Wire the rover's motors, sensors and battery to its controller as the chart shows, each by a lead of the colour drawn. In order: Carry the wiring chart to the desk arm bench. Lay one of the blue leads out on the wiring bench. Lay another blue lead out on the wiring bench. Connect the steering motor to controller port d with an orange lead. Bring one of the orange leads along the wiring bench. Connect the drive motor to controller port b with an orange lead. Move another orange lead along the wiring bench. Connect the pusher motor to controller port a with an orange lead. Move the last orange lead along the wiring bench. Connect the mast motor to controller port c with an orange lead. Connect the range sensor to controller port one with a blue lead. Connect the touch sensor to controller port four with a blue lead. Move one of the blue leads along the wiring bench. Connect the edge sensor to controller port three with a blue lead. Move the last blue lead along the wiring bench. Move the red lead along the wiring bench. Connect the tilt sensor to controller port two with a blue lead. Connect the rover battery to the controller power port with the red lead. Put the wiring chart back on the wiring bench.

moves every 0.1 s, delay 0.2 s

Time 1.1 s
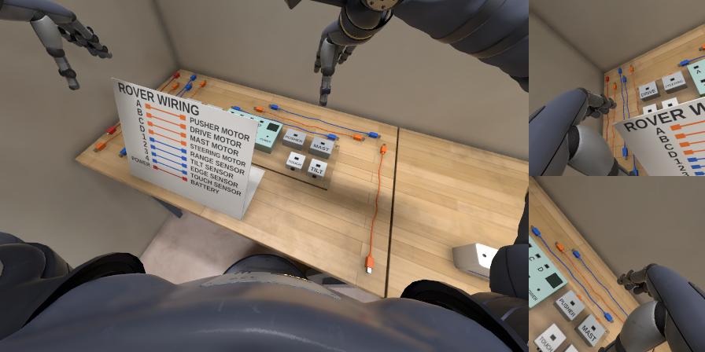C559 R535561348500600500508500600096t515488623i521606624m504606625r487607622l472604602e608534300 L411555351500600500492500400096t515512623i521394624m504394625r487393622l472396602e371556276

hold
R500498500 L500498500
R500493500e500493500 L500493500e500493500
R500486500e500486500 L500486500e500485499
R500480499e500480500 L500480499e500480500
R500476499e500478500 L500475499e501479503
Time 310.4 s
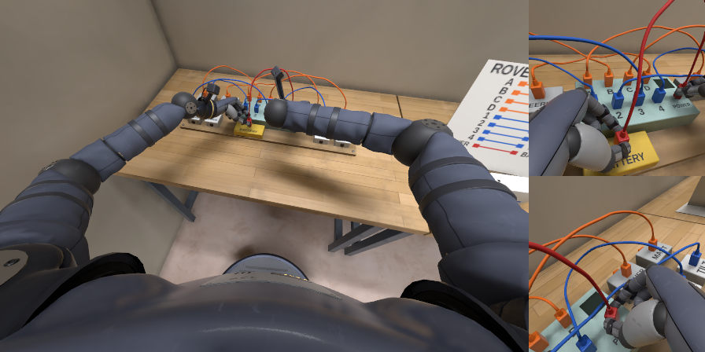C559 R528614388483572568597502523003t516535624i517560626m506545563r490543556l478542551e580571312 L488619381569572489481503402003t516465624i515440625m507455563r490457556l478458551e399587300

L501503500500500506500t499485495i502515495
L502503500501500509500t499486495i502514495
L502503500502500511500t499487496i502513496
L501503500501500510500
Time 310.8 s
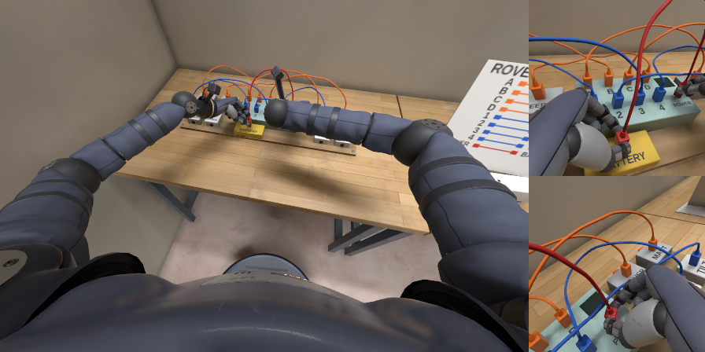C559 R528614388483572568597502523003t516535624i517560626m506545563r490543556l478542551e581571312 L488619381566574489481502402003t516466624i516440625m507455563r490457556l478458551e400586301

L501503500500500506500t499488496
hold
hold
R500507501 L499507500
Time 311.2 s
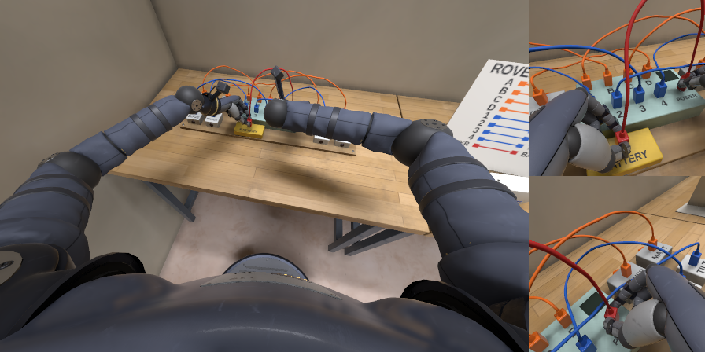C559 R528614388483572568597502523003t516535624i517560626m506545563r490543556l478542551e580571312 L488619381557582491481502402003t516466624i516440626m507455563r490457556l478458551e400584303

R500510501t502526489i503474488m500500501 L499510500t500479492i503521491m500500501r500500501l501501501
R499513500t503534483i505466482 L498512499t501469486i505532484
R499515501t504534483e498512497 L498515500t502466483i507535481
R500517501e498515496 L499517500t502466483r500500499
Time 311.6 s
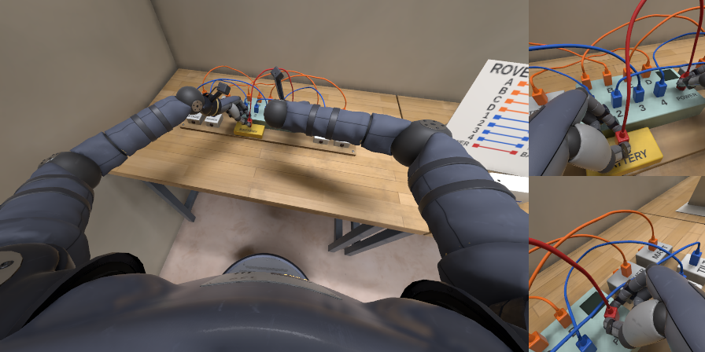C558 R528615388483571568597502523002t516536624i518560625m506545563r490543556l478542551e580572313 L488619381557581491481503402002t516465624i516440625m507455563r490457556l478458551e400585303

R499516502m500500499e498514496 L499519500m500500499
hold
R499515501
Lt503466483l500499499
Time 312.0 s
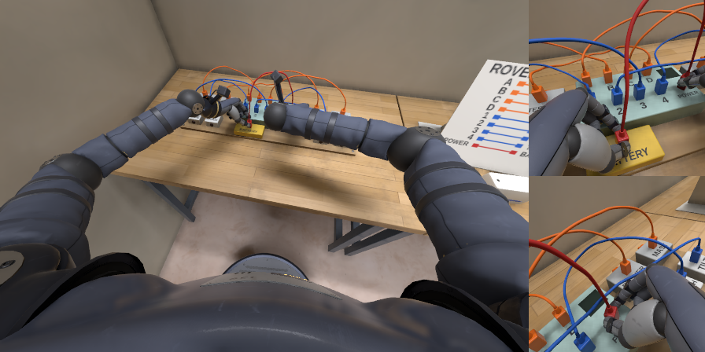C558 R528616389483571569597502522001t517536624i517560625m506545563r490543556l478542551e580575312 L488621382558581492481504402001t517464624i516440625m507455564r490457556l478459551e401585303

hold
R499514501t502530486i505468484 L500514500t502469486i506532484
R499507501499500500500t501525489i503473488r500500499 L500507500499500501500t501475489i505526488
R499501501t500517494i502481493 L500500500t500482494i503519493
R499500500499500500500t500506498i500493498r499500500 L500500500500500500500t500494498i501507498
R500500500t501500500i499500500r500500501 L500500500500500500500t501500500i501500500
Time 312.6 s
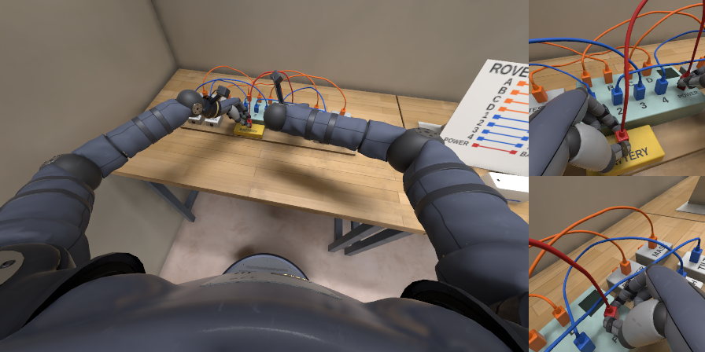C558 R528616388483570569597501522002t517536624i517560625m506545563r490543556l478542551e580576312 L488620381558581492481504402002t517464624i516440625m507455563r490457556l478458551e400585303

Rt501498500i500502500 Lt501501500i500498500
Rt501497500i500502500 Lt501502500i500497500
Rt501496500i501503500 Lt501503499i500497499
Rt500494500i500505499m500499505r500499504l500499504 L500500500t499506500i499495500m500501505r500502504l500502503
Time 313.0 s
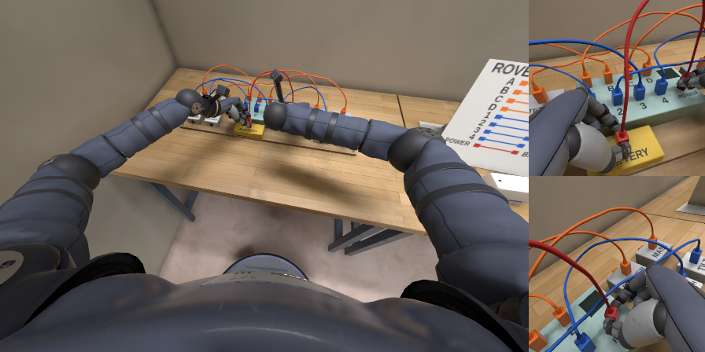C559 R528615388483571569597501522005t516534624i516563626m506545563r490543557l478542551e580575311 L488620380558581492481504402005t517467624i516438626m507455563r490457556l478458551e400585302

Rt499495500i499503499m500499506l500499503 Lt498505500i499497500m499501506r500501504l500501503
Rt498497500i498501500m500501507l501498506 Lm499500507r500502507l501502505
Rm500500506r500498504 Li499498500l501501503
Rm500500505l500500503 Li499497500m500499503r500500504l501502503
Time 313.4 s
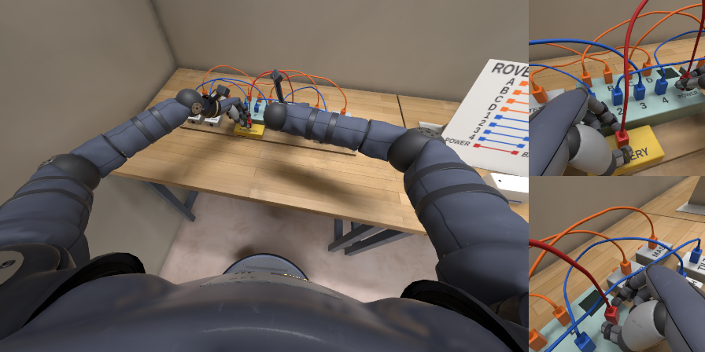C559 R528616387483571569597501522013t516528624i516567625m506544568r490542560l478541554e580575311 L488620380558581492481504402011t516472624i515435625m506457568r490459559l478459553e400585302

Rr500498503l500500502 Lm500500502r500500502l501501503
Rm500500502r500500502 Lm500500502r500500502
Rr500500502 Lm500500502r500500502
Rl500500501 Li499496501m500500502l500500501
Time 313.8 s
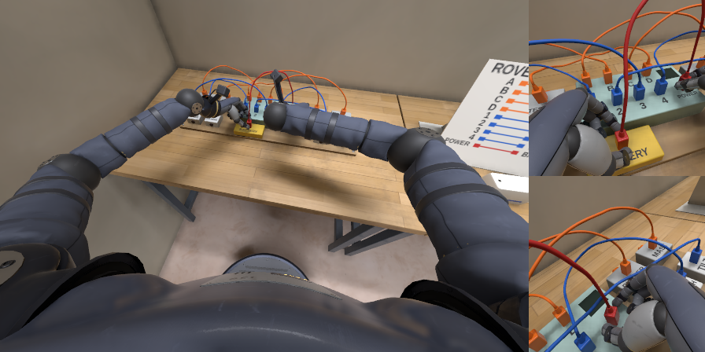C559 R528616387483571569597501522013t515527624i515567626m506544574r490540565l479539559e580575311 L488620380558581492481504402012t516473624i515435625m506456573r490460565l479461558e400585302

R500500499t500497501i500502500 L498499500501500500500t499503500i499493501
R501496489500499499500 L487494500508500499500i499492501
R503491478499497498500t500498500 L477490499514500497500i499492501
R502485466497492497500e523491495 L477490490515500497500
R500482459495487495500e526486495 L484493480513500498500i500501500
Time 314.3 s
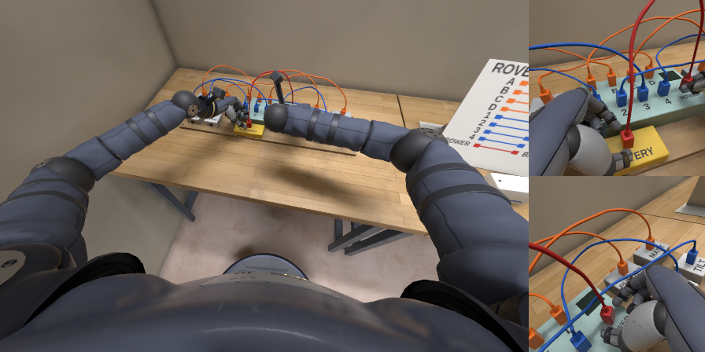C559 R528614384483571568597500524017t515525625i515569626m506544574r490540566l478539560e581575310 L484618380558581498481511403018t515475624i515429626m506456574r490460566l479461559e398585300

R500484460494485493500e524486495 L490495474508499500500i500503499
R502487466494484492500e522487494 L494496472503499503500i500504499
R508490471493484492500e525486491 L495496474500499505500i500502500
R514492475493484492500e529485488 L495496476498498505500
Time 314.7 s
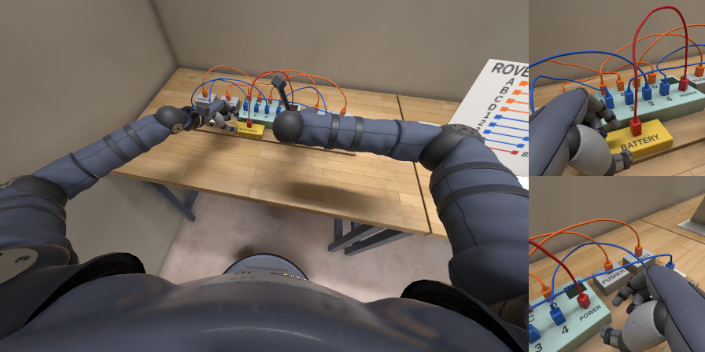C559 R528608368477577559591495542017t515525624i515569626m506544574r490540566l478539560e592571308 L478615373559580511482527405018t515476624i515429625m506456574r490460566l479461559e388585289

R518495477493484492500e532485485 L494495477498498505500
R520495479493483492500 L493496478497498506500
R522496481493483492500 L489494480497498507500
R524497482494484493500 L485493481497498508500
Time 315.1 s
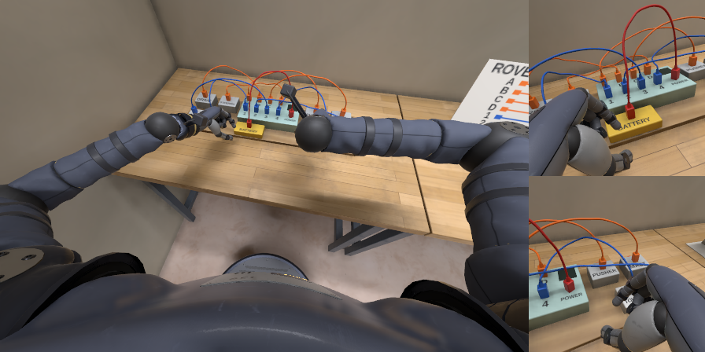C559 R535605356474585545577490563017t515525624i515569626m506544574r490540566l478539560e604564303 L475614362552584511483524404018t515476624i515430626m506456574r490460566l479461559e383584283

R525497482494484493500 L483493481496498509500
R525497483494484492500e530484471 L481493481496498509500
R525498484493484492500e529485469 L479492482496497509500
R526498484493484493500e527486466 L477491482496497510500
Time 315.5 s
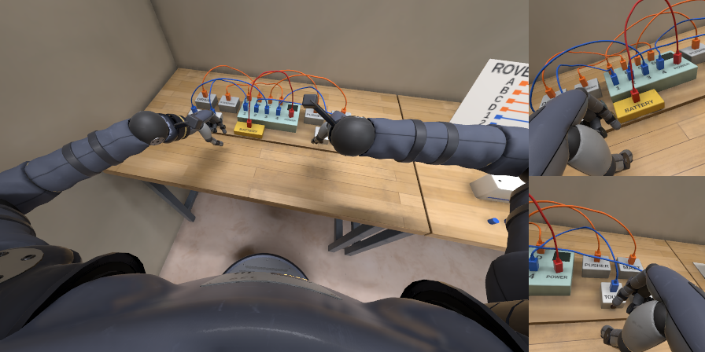C559 R545604347475592530558489581017t515525624i515569626m506544574r490540566l478539560e618559292 L468611353541591509484517403018t515476624i515430626m506456574r490460566l479461559e378578279

R527499483493484493500e525488464 L476491481496497510500
R528499482494484492500e521489464 L476490481496497510500
R528499481494484492500 L475490480496496511500
R527499481494484493500 L474491480495496511500
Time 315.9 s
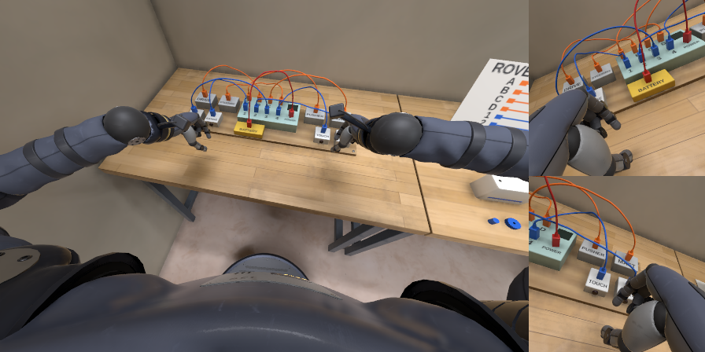C559 R557603340481597516535492593017t515525624i515569626m506544574r490540566l478539560e630552277 L457607345528596505487509401018t515476624i515430626m506456574r490460566l479461559e373570274

R525499482494485493500 L475492481495497510500
R522499485495487494500 L478493484496498509500
R513500491497492496500 L487495491498499506500
L496498497
